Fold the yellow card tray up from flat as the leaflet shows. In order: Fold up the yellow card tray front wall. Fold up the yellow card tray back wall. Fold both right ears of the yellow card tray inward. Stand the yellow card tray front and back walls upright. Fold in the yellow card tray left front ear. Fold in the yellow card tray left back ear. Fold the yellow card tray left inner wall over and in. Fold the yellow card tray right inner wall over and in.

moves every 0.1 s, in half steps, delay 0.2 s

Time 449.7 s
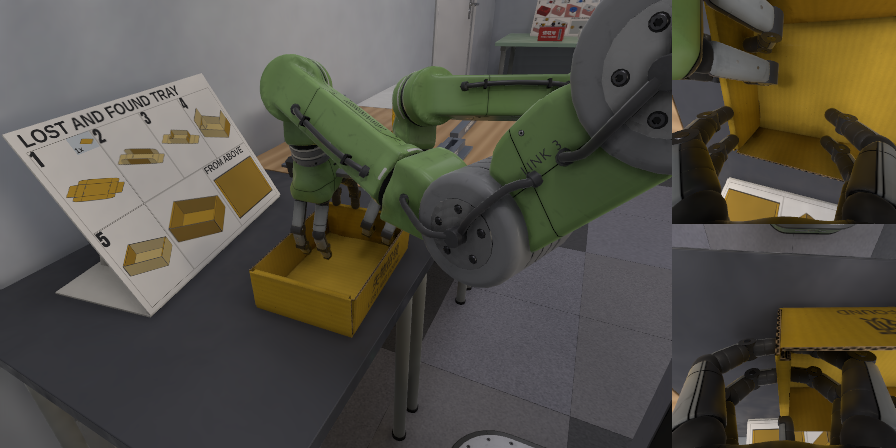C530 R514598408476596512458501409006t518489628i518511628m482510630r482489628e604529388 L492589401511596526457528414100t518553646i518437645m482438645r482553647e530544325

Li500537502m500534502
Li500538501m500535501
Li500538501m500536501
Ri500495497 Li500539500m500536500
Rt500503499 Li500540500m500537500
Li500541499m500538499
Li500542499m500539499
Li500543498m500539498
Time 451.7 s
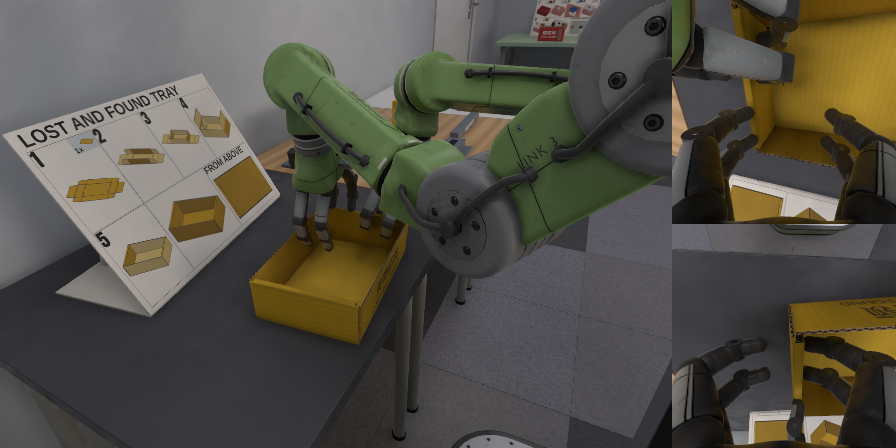C530 R515593409476596512458501409040t518473631i518529630m482529630r482474630e605531388 L493586403510596525458527413076t518553646i518461646m482463646r482553647e530544326

Rt500485511i500508509m500511511r500486508 L506502499i500508501m500504502
Ri500502504m500500506 L507490497i500500502m500496503
Rm500495502 L507480495i500493502m500489503
L505480497498500502500i500483501m500482501
Rt501499500 Li500477500m500479499
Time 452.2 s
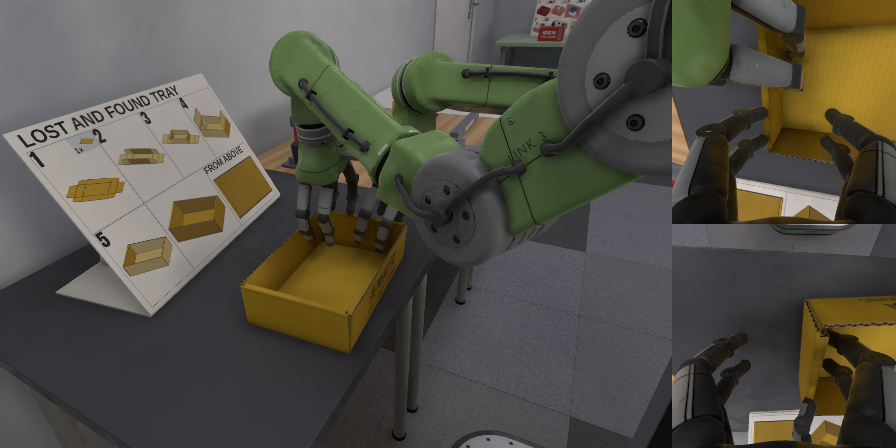C530 R514593409476596512458501409083t518451647i518550646m482553646r482450646e605531388 L494584403509598519458521412064t518553646i518474646m482472647r482553647e529542329

Rm500499500 Li500480499m500483498
Li500487499m500489499
R500500498
L497488493i500497500
L494464480496500501500
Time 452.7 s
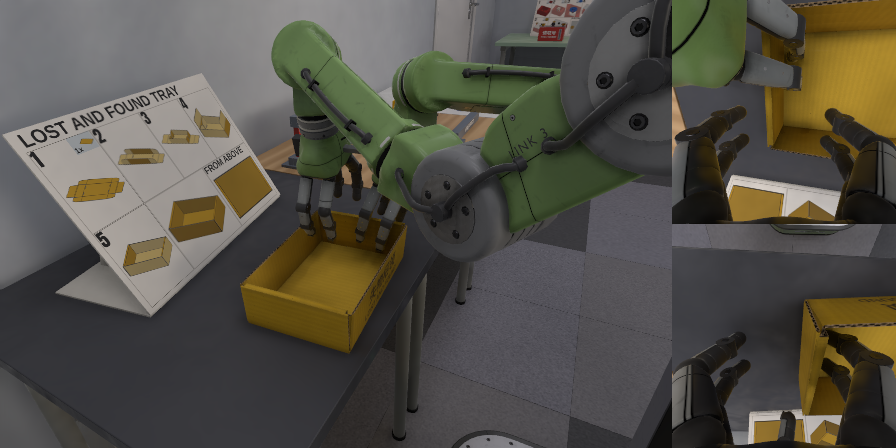C530 R514593409476596512458501409084t519450647i518550647m482551647r482450646e605530388 L494582403509598518458520412088t518553646i518449647m482449647r482553647e529541329

R502488498498500498500 L487450461493500505500
R502466500497500493500 L480450437489500506500
R500442500494500489500 L476458414487500505500
R500420502493500484500 L475466401487500505500
R496406507492500480500 L476470395487500505500
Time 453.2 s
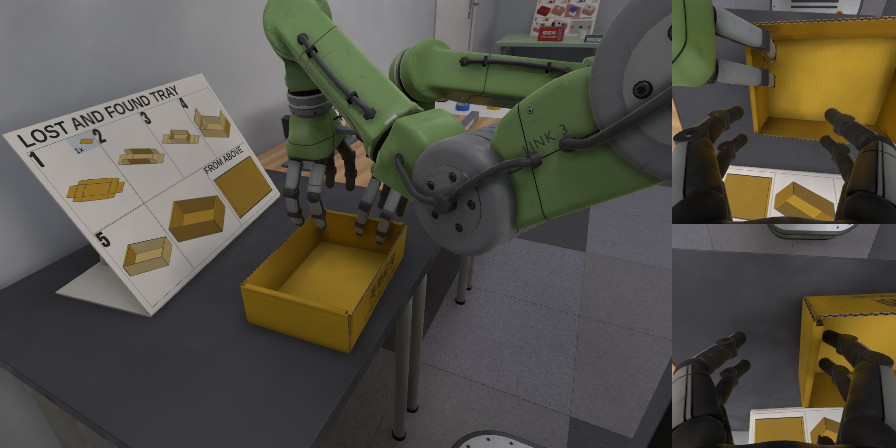C530 R515588409479597510458501409084t519450647i518550647m482551647r482450646e604529388 L491572393505599513457514411090t518553646i518447647m482448647r482553647e529539327

R490406520490500478500e424488515 L476472395487500505500
R485418532492500480500 L478474406487500504500
R484438538493500484500e429484520 L480478425487500504500
R490462531494500489500 L490486449489500502500
R495482517499500494500 L497492475
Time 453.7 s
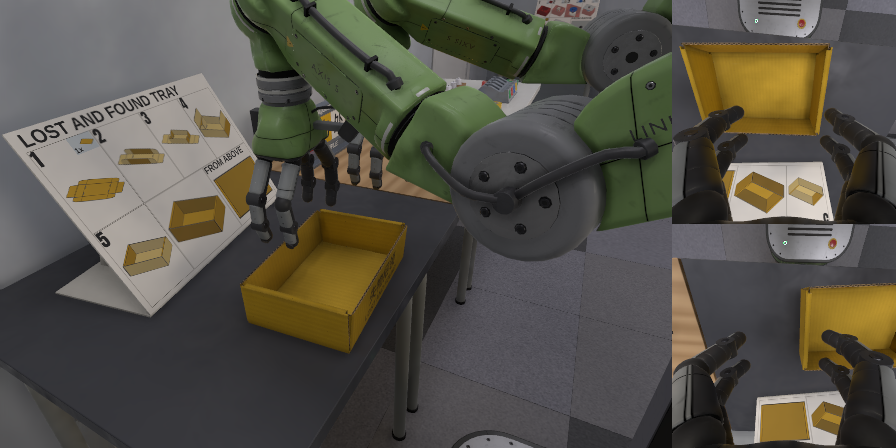C530 R513565414495600502458500409084t519450647i518550647m482550647r482450646e588523391 L484564366501600503457503410090t518553646i518447647m482448647r482553647e534531316

hold
L502500498
Le510464490
hold
hold
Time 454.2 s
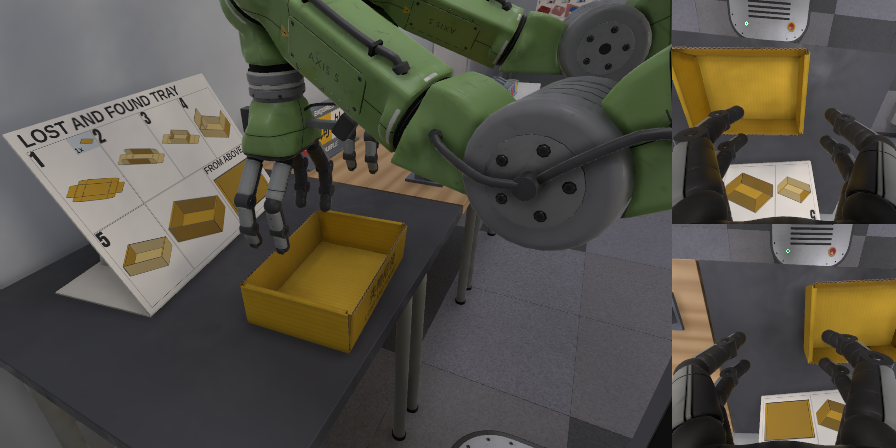C530 R512562417499600501458501409084t519450647i518550647m482550647r482450646e582521393 L482563362500600500457500410090t518553646i518447647m482448647r482553647e535528313

hold
hold
hold
hold
hold
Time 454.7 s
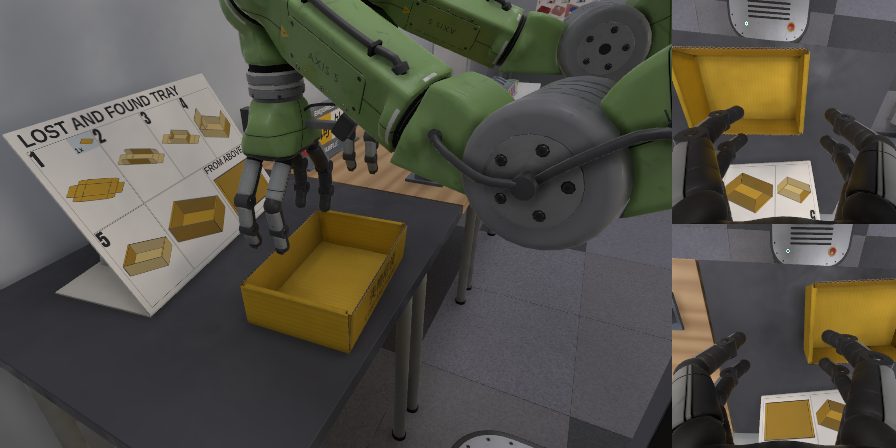C530 R512562417499600501458501409084t519450647i518550647m482550647r482450646e582521393 L482563362500600499457500410090t518553646i518447647m482448647r482553647e535528313

hold
hold
hold
hold
hold
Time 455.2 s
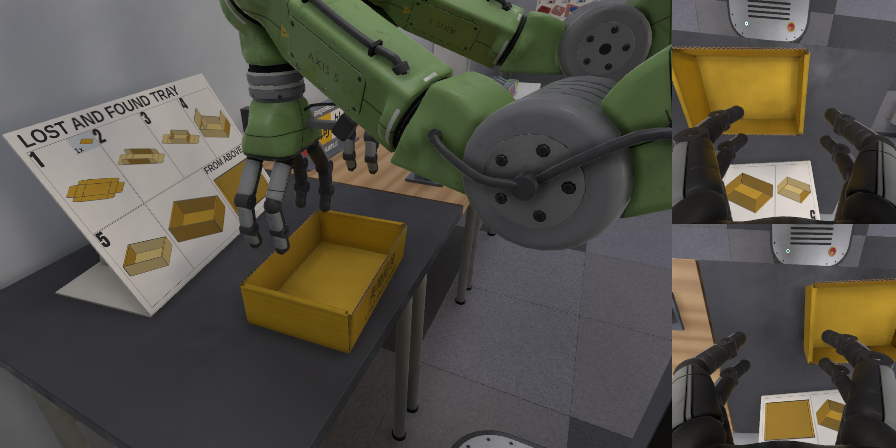C530 R512562417499600501458501409084t519450647i518550647m482550647r482450646e582521393 L482563362500600499457500410090t518553646i518447647m482448647r482553647e535528313

done
